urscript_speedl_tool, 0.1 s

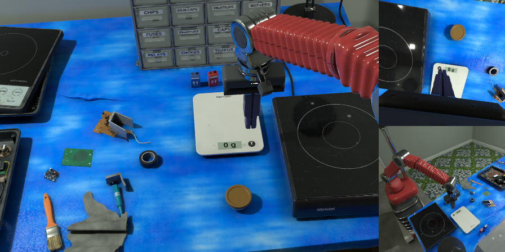R 94 915 850, -1 100 4, -100 0 -4, 1. Camera 1036, -4 73 68, 100 5 0

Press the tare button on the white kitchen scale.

speedl(in_tool([-0.032, -0.028, 0.170, 0.00, 0.00, 0.00]), a=5)
rq_move(255)
